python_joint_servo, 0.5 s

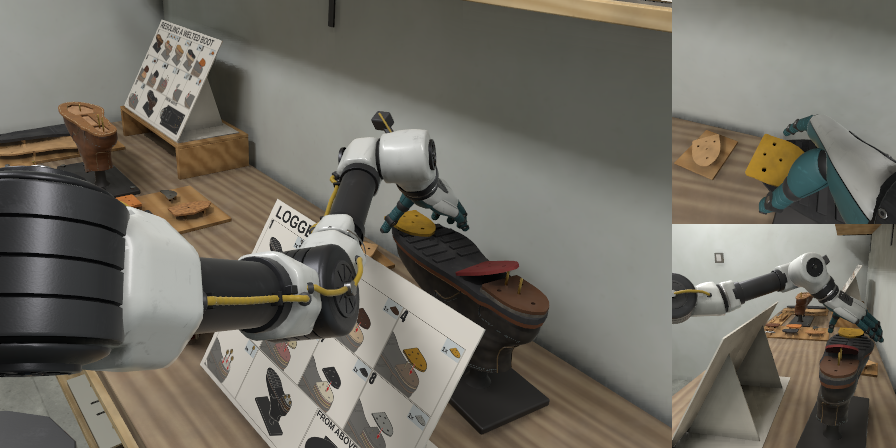R joints 49 32 52 8 -62 60, 634 -581 199, 42 19 -89, 37 -93 -2, 96, tips 15 -8 124, 21 101 125, 4 125 121, -16 129 111, -34 117 92. Torso joints 405. Base. Camera -297 -311 658, 89 -13 -44, -12 -99 4
arm.servo_j([0.850, 0.554, 0.910, 0.139, -1.080, 1.048])
arm.gripper.move(0.096)
arm.move_thumb(0.015, -0.008, 0.124)
arm.move_index(0.021, 0.101, 0.125)
arm.move_middle(0.004, 0.125, 0.121)
arm.move_ring(-0.016, 0.129, 0.111)
arm.move_little(-0.034, 0.117, 0.092)
torso.move(0.405)
base.move(0.000, 0.000, 0.000)

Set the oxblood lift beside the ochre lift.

arm.servo_j([0.894, 0.571, 0.974, 0.115, -1.215, 1.003])
arm.gripper.move(0.095)
arm.move_thumb(0.015, -0.011, 0.123)
arm.move_index(0.021, 0.106, 0.124)
arm.move_middle(0.004, 0.127, 0.120)
